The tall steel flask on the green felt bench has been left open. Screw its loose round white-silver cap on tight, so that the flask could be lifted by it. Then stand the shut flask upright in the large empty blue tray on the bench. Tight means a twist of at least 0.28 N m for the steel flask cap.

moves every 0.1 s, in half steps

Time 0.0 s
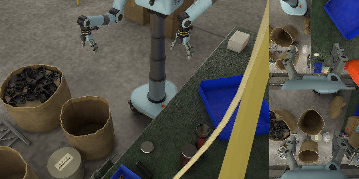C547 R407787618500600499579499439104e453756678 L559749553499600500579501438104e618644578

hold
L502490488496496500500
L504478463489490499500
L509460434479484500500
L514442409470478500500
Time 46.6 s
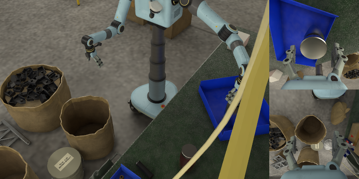C547 R410825621506600507579499439104e454783679 L639797501500600501407500464104e632736580

hold
L502488501
L502466501
L497440501
L491420500
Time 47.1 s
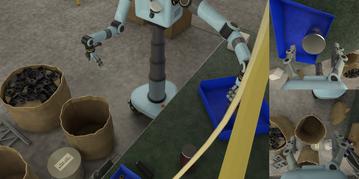C547 R410825621506600507579499439104e454783679 L639789501500600501407501464104e634733580

L479420497
L461434492
L453454490
L455470491
L468482496
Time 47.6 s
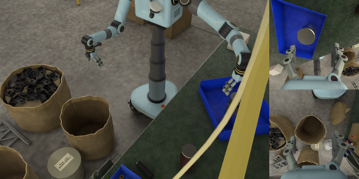C547 R410825621506600507579499439104e454783679 L629775499500600501407500464104e632730578

hold
hold
hold
L500500500
hold
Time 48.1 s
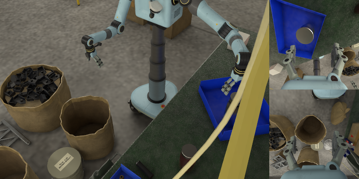C547 R410825621506600507579499439104e454783679 L628775499500600501407500464104e631731577

hold
hold
hold
hold
hold
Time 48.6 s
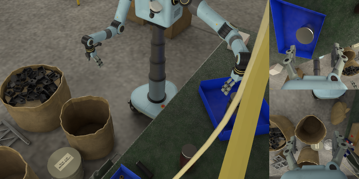C547 R410825621506600507579499439104e454783679 L628775499500600501407500464104e630731577

hold
hold
hold
hold
hold
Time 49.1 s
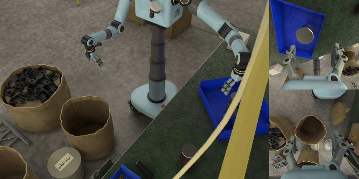C547 R410825621506600507579499439104e454783679 L628775499500600501407500464104e630731577

done
